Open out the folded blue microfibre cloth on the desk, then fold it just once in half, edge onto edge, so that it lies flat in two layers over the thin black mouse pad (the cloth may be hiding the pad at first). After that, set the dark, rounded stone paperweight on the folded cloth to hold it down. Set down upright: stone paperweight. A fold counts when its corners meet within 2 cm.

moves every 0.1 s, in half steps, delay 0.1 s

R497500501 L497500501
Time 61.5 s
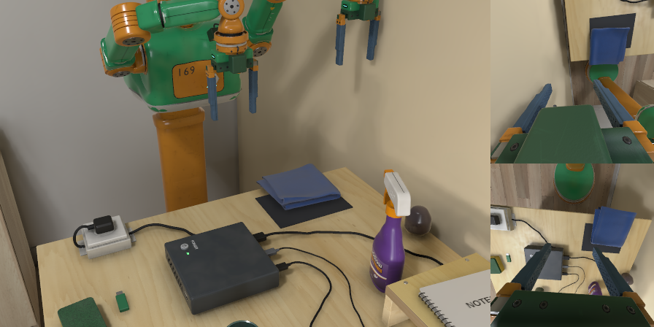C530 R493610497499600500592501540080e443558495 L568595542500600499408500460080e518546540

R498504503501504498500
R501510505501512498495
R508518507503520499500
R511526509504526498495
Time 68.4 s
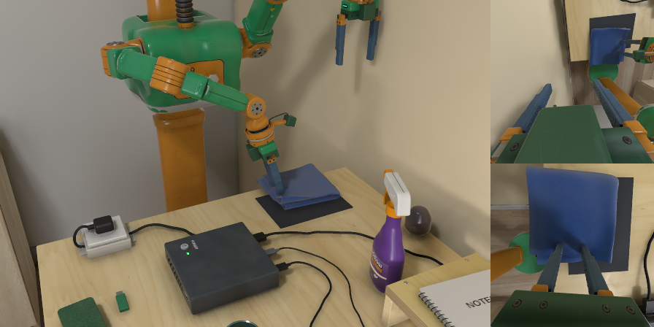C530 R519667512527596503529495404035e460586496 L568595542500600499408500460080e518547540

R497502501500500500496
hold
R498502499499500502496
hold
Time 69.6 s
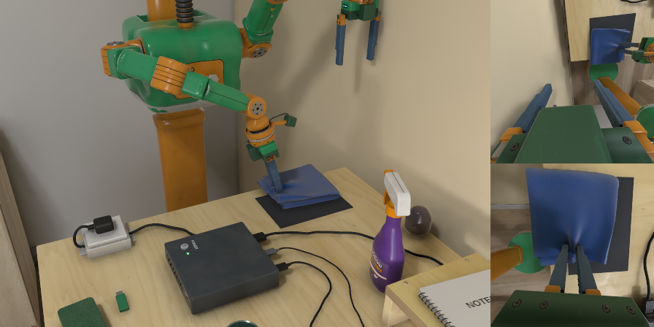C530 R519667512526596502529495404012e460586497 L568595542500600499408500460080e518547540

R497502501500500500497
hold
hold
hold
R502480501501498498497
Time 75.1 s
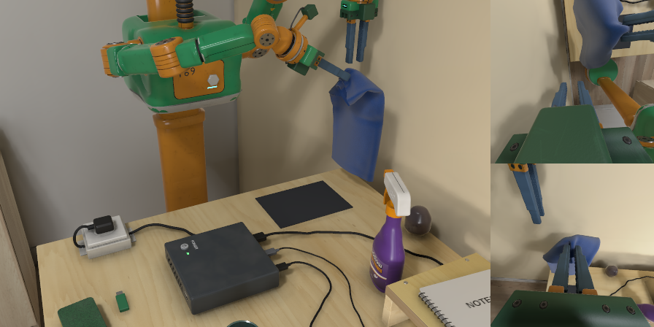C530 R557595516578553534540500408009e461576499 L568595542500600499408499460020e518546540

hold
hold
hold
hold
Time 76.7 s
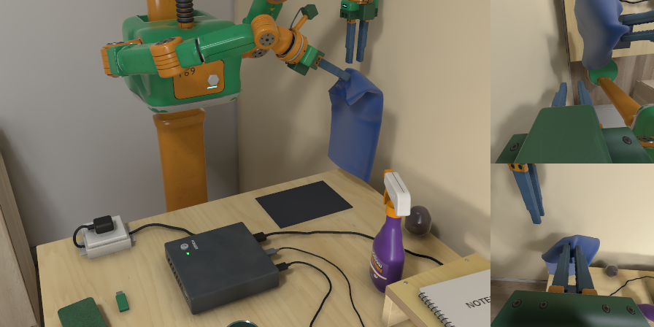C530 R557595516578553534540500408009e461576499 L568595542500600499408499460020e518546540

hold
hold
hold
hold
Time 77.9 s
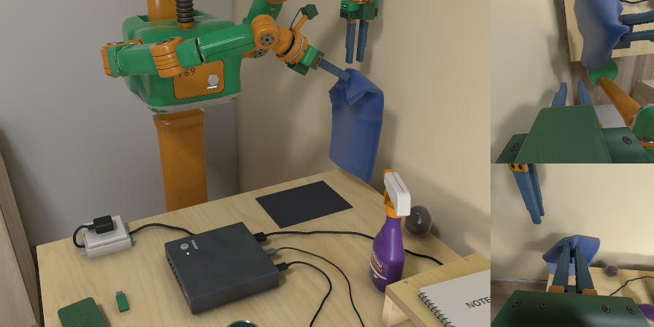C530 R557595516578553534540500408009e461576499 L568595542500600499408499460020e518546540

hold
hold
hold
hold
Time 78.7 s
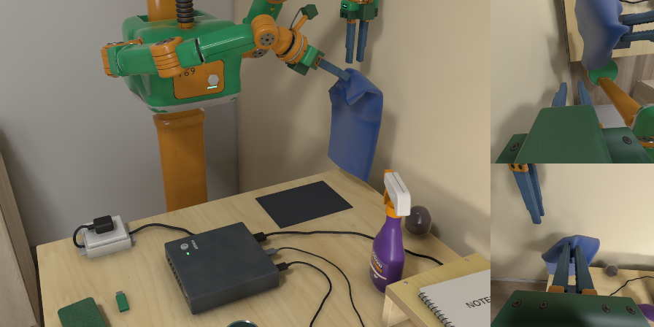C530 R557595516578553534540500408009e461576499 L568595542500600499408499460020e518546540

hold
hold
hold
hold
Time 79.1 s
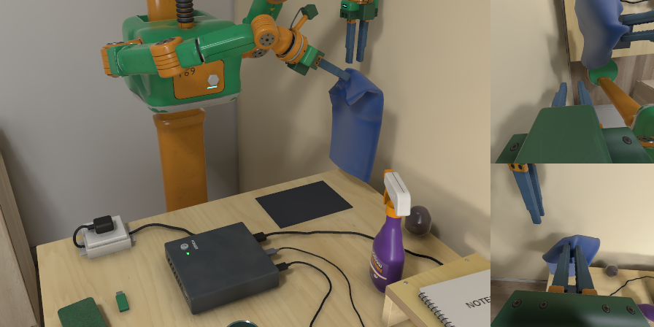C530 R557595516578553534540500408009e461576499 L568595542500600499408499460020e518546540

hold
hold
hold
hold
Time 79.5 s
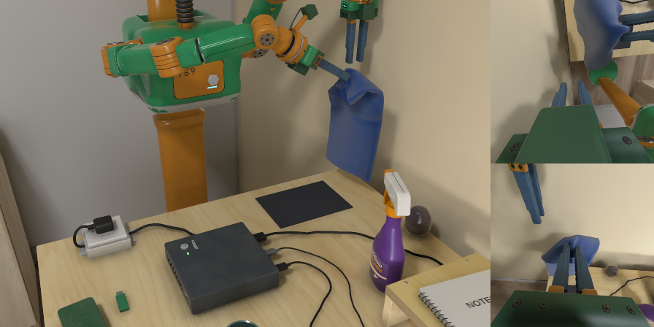C530 R557595516578553534540500408009e461576499 L568595542500600499408499460020e518546540

hold
hold
hold
hold
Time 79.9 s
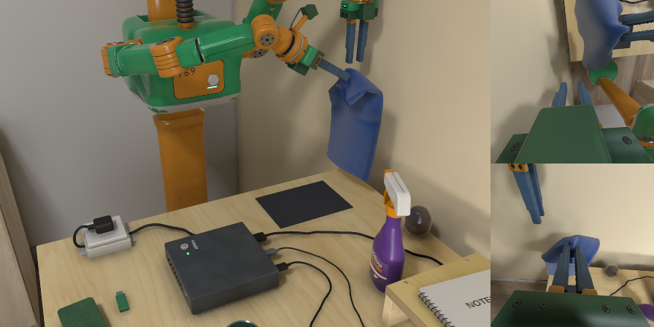C530 R557595516578553534540500408009e461576499 L568595542500600499408499460020e518546540

hold
hold
hold
hold
R497520501499500502500
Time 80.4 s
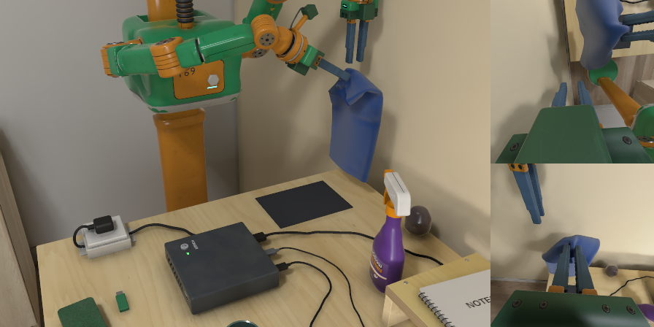C530 R557595516578553534540500408009e461576499 L568595542500600499408499460020e518546540

R496542502
R489552499498500503500
R478554494496500507500
R461540487494500515500
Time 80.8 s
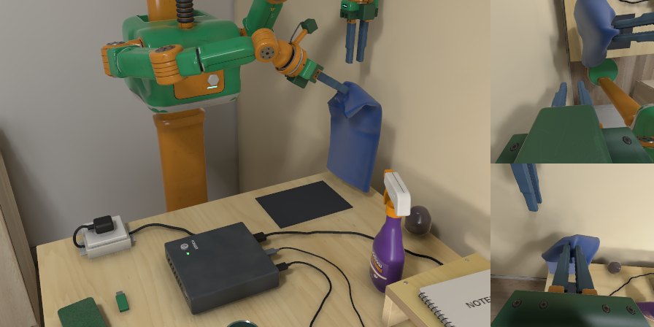C530 R556604516577555533540500408009e460580497 L568595542500600499408499460020e518546540

R448524482493500521500
R440520480490500526500
R440524480488500530500
R438532479487498532500
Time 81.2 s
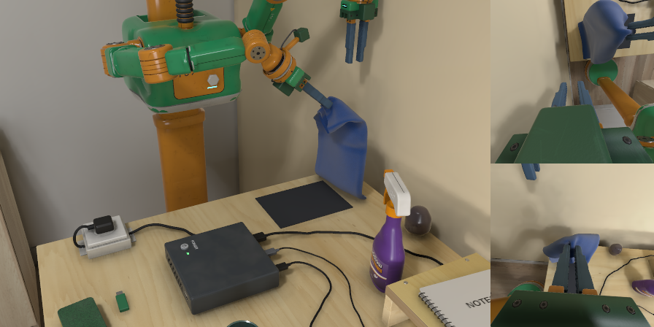C530 R546611511567568529539500408009e455578493 L568595542500600499408499460020e518546540

R439534477487498532500
R460522486491500520500 Le500490504
Le498484512
R489506499499500506500 L496502500500502500500e495488513
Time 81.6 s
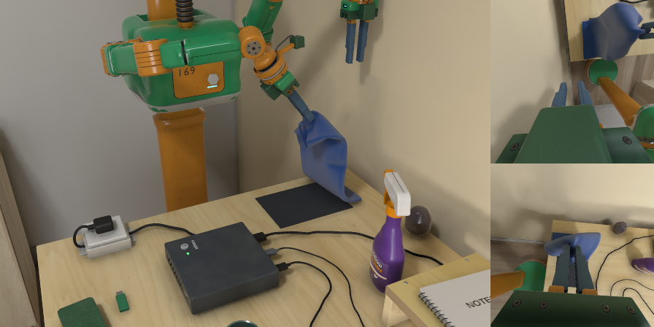C530 R536616507554581523540499408009e453574493 L568595542500600499408499460020e518545541

R468528491495500518500 L490516494501508498500e488498500
R447548479489500528500 L481534485501516498500e480506486
R437558473486500533500 L471550474503526499500e475510479
R434562474485500535500 L468560471502532501500
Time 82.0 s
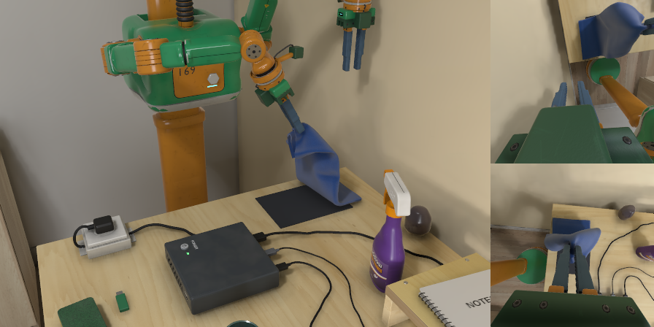C530 R529624504541589518540500408009e452574493 L565601540500600500405500469020e515544541

R435564477485500535500 L476558477500534500500
R435564477485500535500 L483552486500536500500
R430570474486500533500 L487548490500536500500
R426576472486500533500 L489546491497534501500
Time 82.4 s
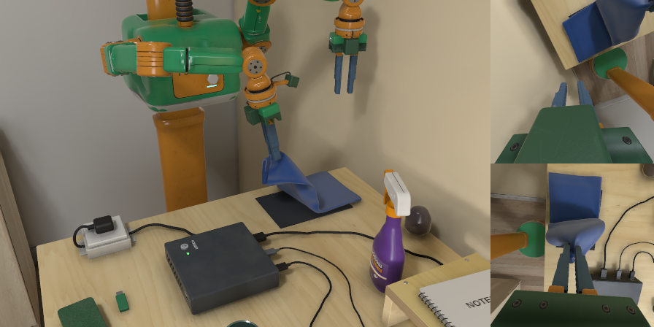C530 R515639498517598507540500408009e453575493 L561614535500600501400500495020e510547537

R429574471487500532500 L489546491498536499500
R436566475488500525500 L489546491500536500500
R451554481 L491542492500532500500
R464544486499500502500e480512486 L492536493500528500500e509502500
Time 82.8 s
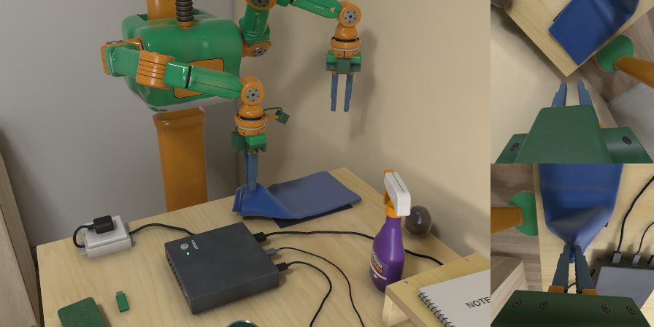C530 R500655492497600498540500408009e453580492 L559625533500600501402500522020e510549535

R472536493502500497500 L491528495500522500500e508500502
R480526495502500492500 L494516499498514499500e504502498
R488514498 L496506500498506499500
hold
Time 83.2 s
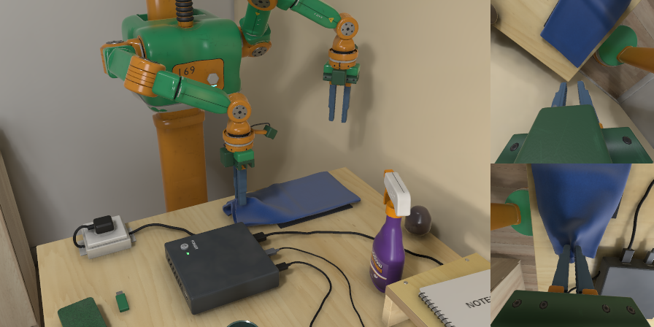C530 R495662490500600500540500408009e448583488 L558630532500600500407500536020e511549535

L499500502
hold
R499500502500500500531 L497500501500502500500
R497500501 L496508500500508500500
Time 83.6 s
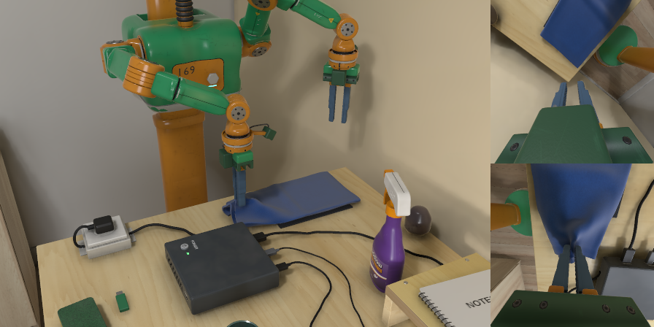C530 R495662490500600500540500408009e448583488 L558631532500600500407500536020e512549535

L496516500500514500500
L495526497500522500500
R497494501 L495532497500528500500
R492476502 L495536497500530500500
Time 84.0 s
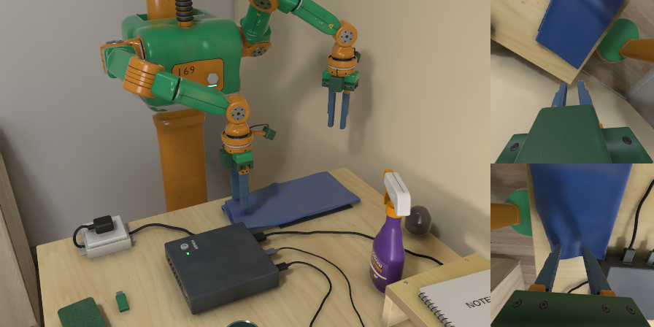C530 R495662490500600500540500408040e448583488 L557635531500600500413500549020e513550534

R481462510500498500496 L493536496498532499500
R464470530 L492536498498532499500
R455490546502500501496 L492536498498532499500
R465510542 L493538496500532500500
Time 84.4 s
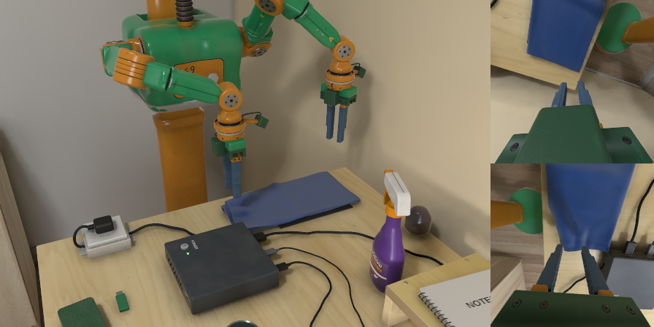C530 R490656494500600499541499409033e443578487 L556644530500600500427500568020e516551533

R479520529502502501496 L494538494501532498500
R490514513 L496538495498532499500
R495504504502500501496 L495536497498532499500e517518491
L495532497500530500500e506524485
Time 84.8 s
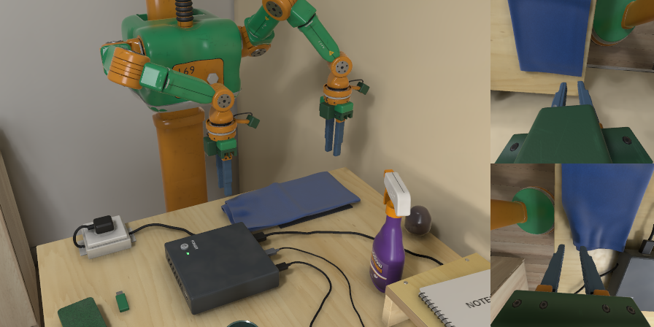C530 R486659498500600500540500408025e441577486 L556653529500600500446500584020e521554532

R496500502500500500496 L494528499500526500500e505522487
L494520499498518499500e503516490
L496514500498512499500e500512491
Le500508496
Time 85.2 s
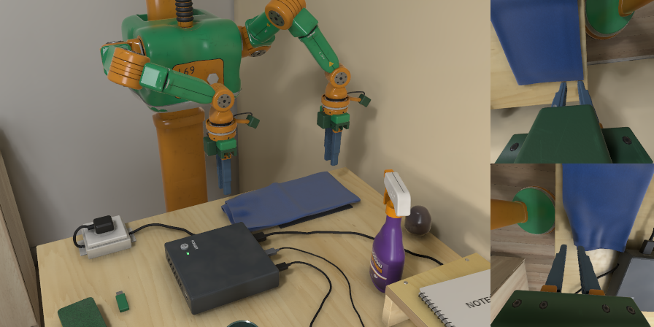C530 R486659499500600500540500408021e441578486 L555659529500600500462500592020e523559530

hold
hold
hold
R505508487 L497518501500502500500
R512516475 L497536501e505532482
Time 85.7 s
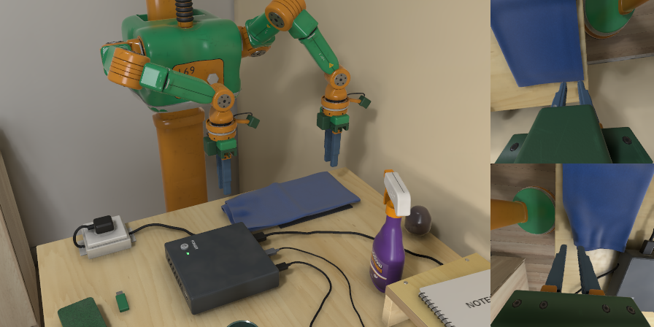C530 R486659499500600500540500408021e441578486 L555659529500600500463500593020e523559529

R515520474 L498538499501502498500e498538478
R512524475 L497532501e498532483
R506526485 L496518502e499520490
R501522494
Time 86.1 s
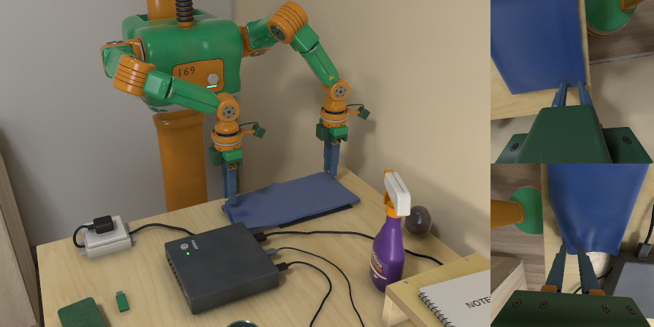C530 R489664493499600501540501408021e444582486 L555667528500600501465500594020e524566526

R498512499
L497498501
hold
hold
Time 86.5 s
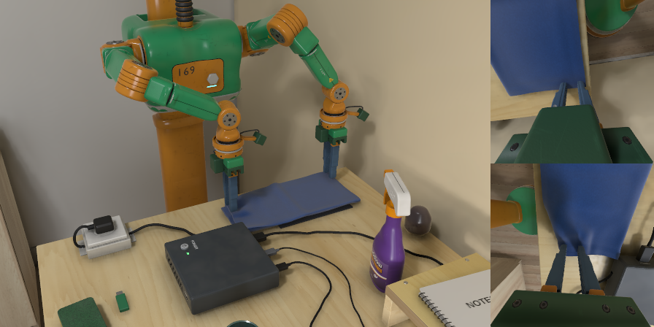C530 R490667492500600500540500408021e444584486 L554668528500600500465500594020e524567525

R500502500
R499506502 L497504501
R497508501 L497510501e497512494
R497510501 L499510502e496518491
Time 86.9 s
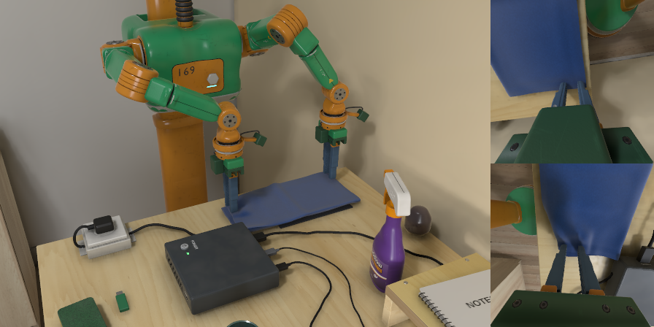C530 R490668492500600500540500408021e444584486 L554669528500600500465500594020e524567525

R497512501 L499510502e498520492
R499512502 L499510502e497516494
R497500501 L499500502e500502500
hold
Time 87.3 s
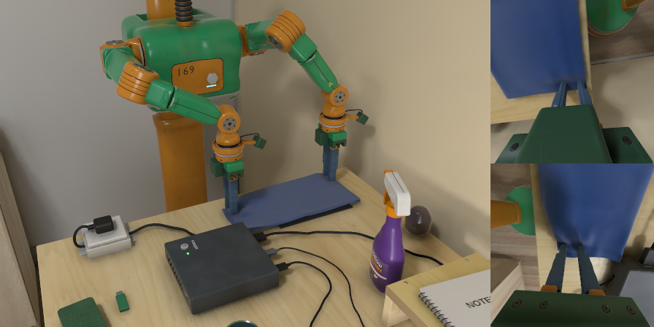C530 R490669492500600500540500408020e445586487 L554670528500600500465500594020e523570524

hold
hold
R499500502500500500497
R500502500500500500490
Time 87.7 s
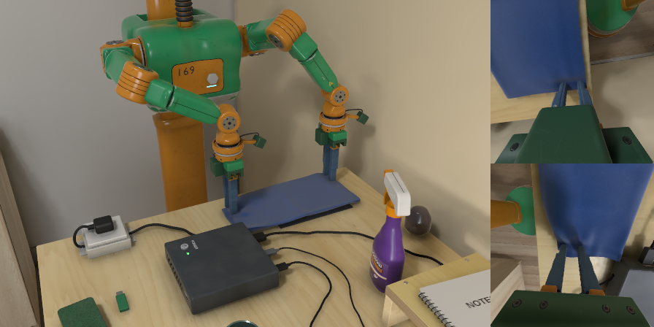C530 R490669492500600500540500408021e444585486 L554670528500600500465500594020e523570524

hold
R497502501500500500509
hold
hold
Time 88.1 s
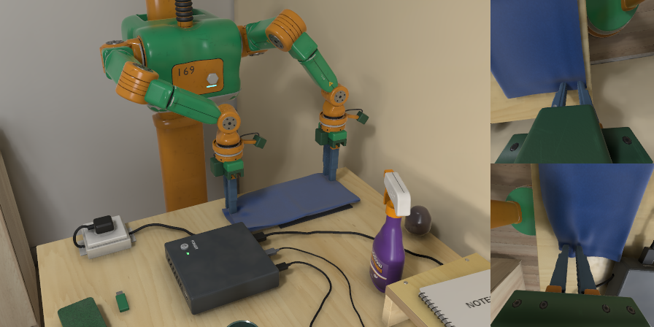C530 R490669492500600501540501408020e445585486 L554670528500600500465500594020e523570524

R499504502498500499496 L499502502500500500496e494508494
hold
R499502502500500500496 L497502501500502500496
hold
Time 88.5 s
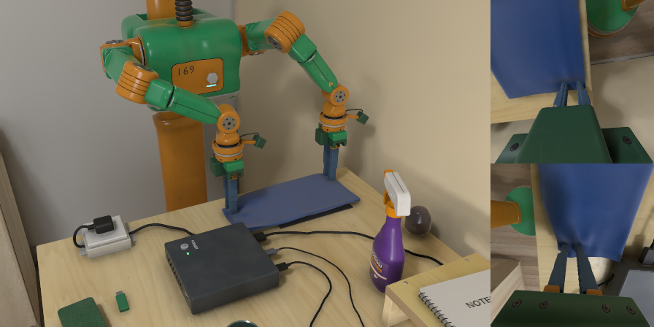C530 R490669492500600500540500408013e445585486 L554670528500600500465500594012e522571524

R498502499500500500497 L499502502500500500497
hold
R497502501499500502497 L497502501500500500497
hold
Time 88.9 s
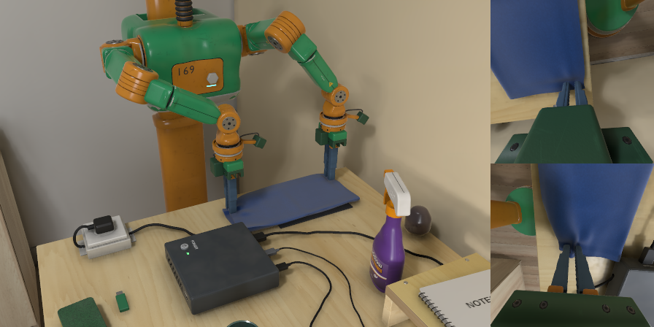C530 R490669492500600501540500408007e444585486 L554670528500600500465500594003e523571524

R499504502 L499500502500500500497
hold
R497502501498500499497
hold
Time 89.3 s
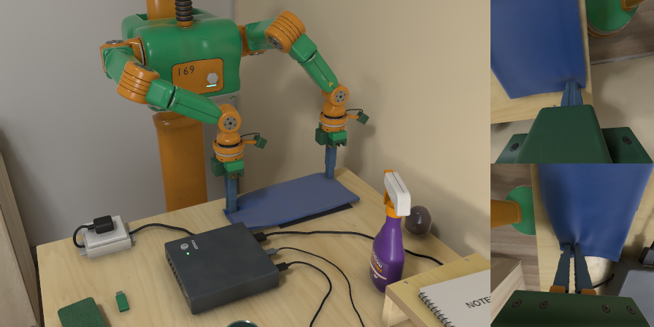C530 R490669492500600500540500408005e445585487 L554670528500600500465500594000e523571524

hold
R502488501 L497498501
R505470503503500499500 L497494501500500500522
R509458505503498499505
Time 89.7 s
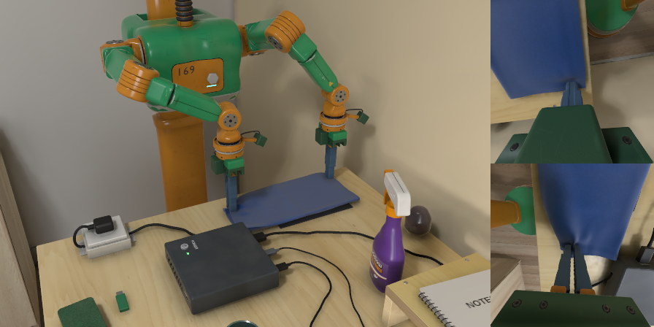C530 R490667492500600500540500408005e445584487 L554670528500600500465500594000e522570524

R509454505
R507460504
R504472505
R501486503
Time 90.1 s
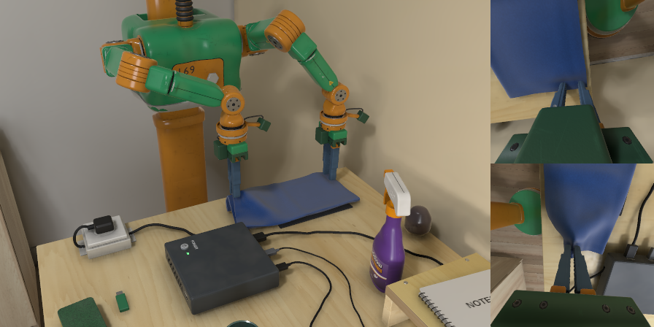C530 R493658493500600500541500409006e445580487 L554669528500600500465500594022e522570524

R499496502
hold
hold
R494500506505502503500
R491498511513502505500
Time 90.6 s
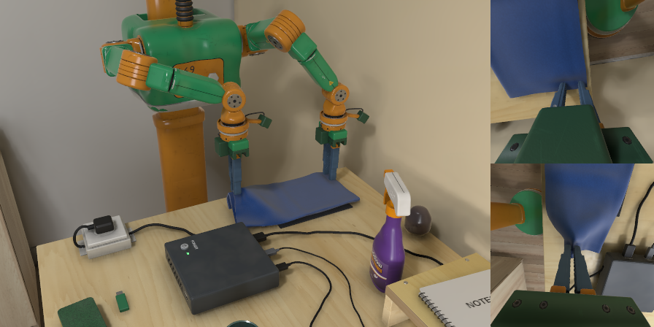C530 R493657493500600501541501409006e445579487 L554669528500600500465500594022e522570524

R489498515517500507500
R488498516518500508500
R489500519518500508500
R487500518518500508500
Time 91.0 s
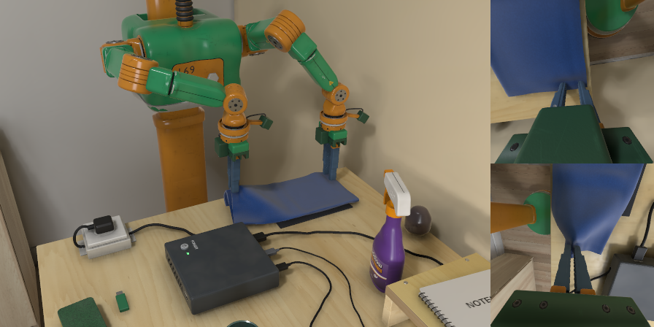C530 R491656496495599512540513409006e445581487 L554669528500600500465500594022e522570524

R487504518518500508500
R487508518517500507500
R488514516513500505500
R491520508507500504500
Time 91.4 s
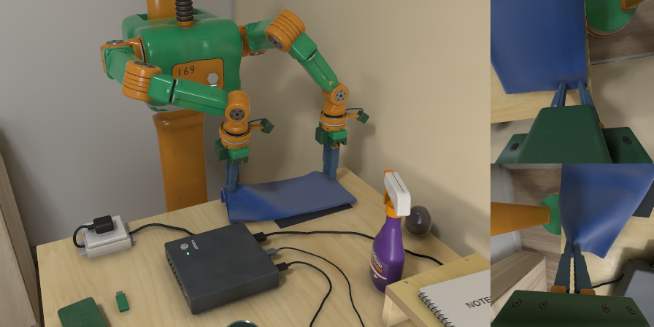C530 R489657499489596526538528412005e447585487 L554669528500600500465500594022e522570524

R494526499
R496528491497500498500
R499524486493500496500
R500520484490500494500
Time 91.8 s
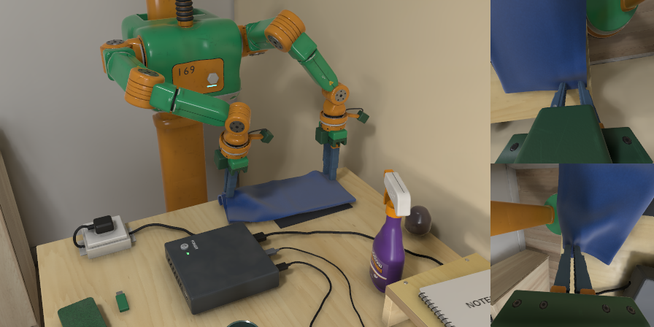C530 R488663499487595528538531413005e447589488 L554669528500600500465500594022e522570524

R501514487490500494500
R502508488489500496500
R502506488489500496500
R501506489490500494500
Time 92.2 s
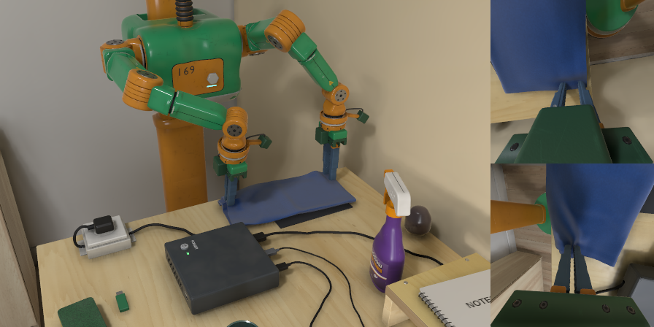C530 R489666496491597521539523411005e447589487 L554669528500600500465500594022e522570524

R500506491490500494500
R499504493490502497531
R499502495
R498500499498500499500
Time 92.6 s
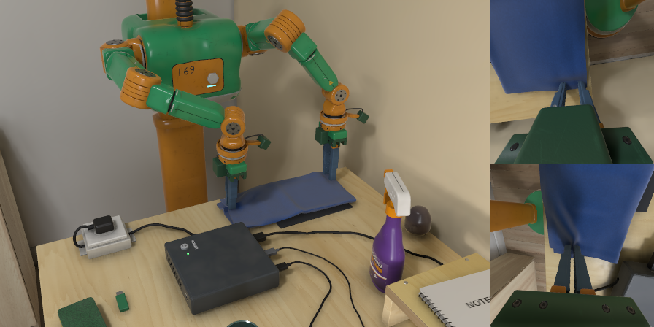C530 R489667494494599514539515409008e446588487 L554669528500600500465500594022e522570524

hold
hold
hold
R497498501
R497486501497500498500
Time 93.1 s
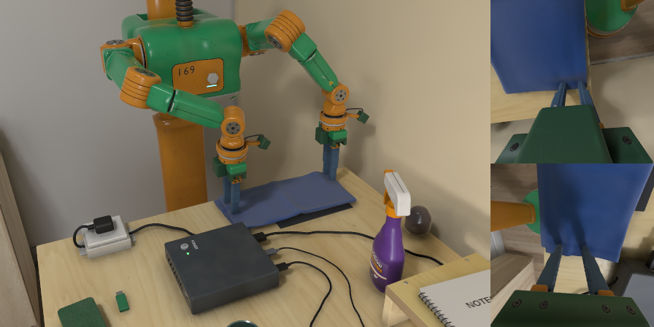C530 R490667493494599513539514409036e446588487 L554669528500600500465500594022e522570524

R496472502491500495496
R492466509487500495500
R486468517487500495496
R485478519489500496500
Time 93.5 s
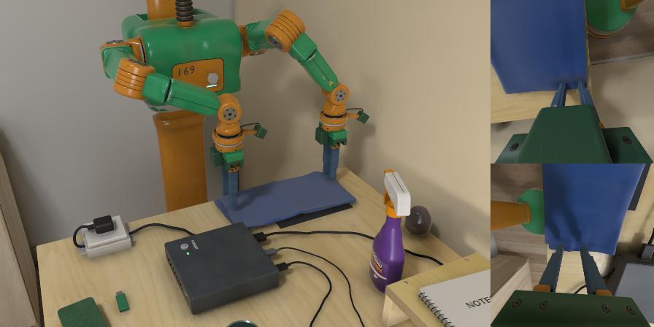C530 R489661494498600505539506408028e443583486 L554669528500600500465500594022e522570524

R486490517492500498496
R491498511497500498500e499488502
R497500505500500500496
hold
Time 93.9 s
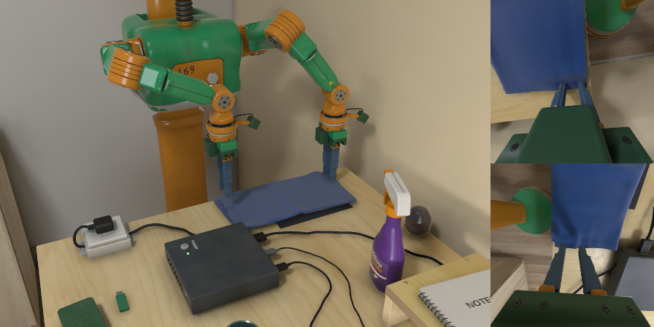C530 R487659497500600500539499408020e441578486 L554669528500600500465500594022e522570524

hold
R497510514500502500500
R495520525501504498500
R495528525501504498500
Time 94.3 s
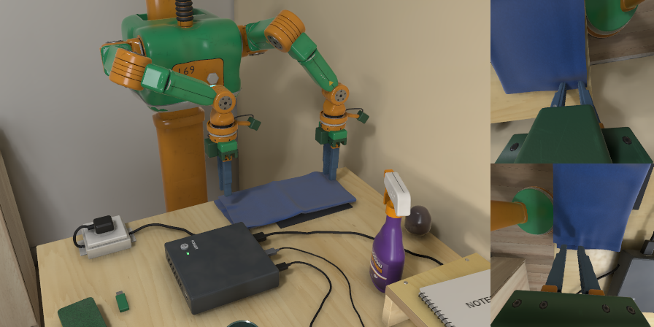C530 R486661499500600500538500408020e442578486 L554669528500600500465500594022e522570524

R496530519500504500500
R498528512500504500500
R497524505
R498514503
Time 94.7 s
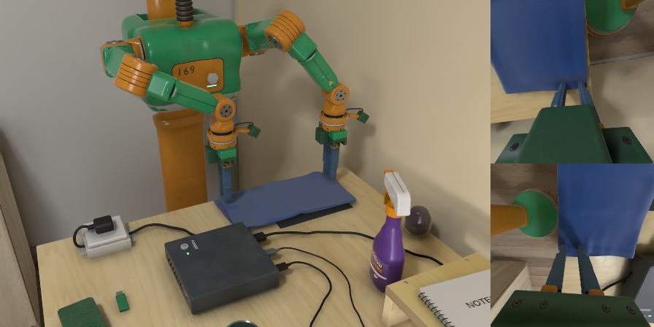C530 R486667502500600500536500407020e444581487 L554669528500600500465500594022e522570524

hold
hold
hold
R497502501 L499502502
R497508501 L499506502
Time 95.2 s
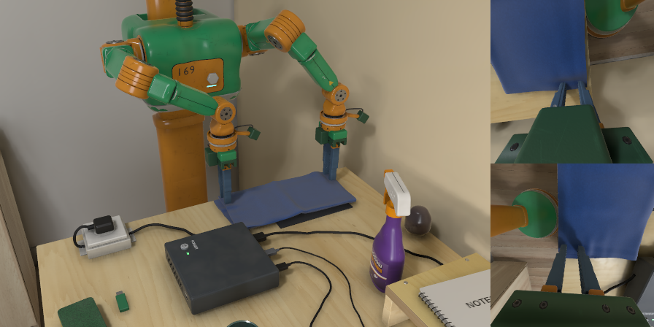C530 R486668503500600500536500407020e445583487 L554669528500600500465500594022e522570524

R497510501 L497510501
R499510502 L497512501
R499500502 L499500502
hold
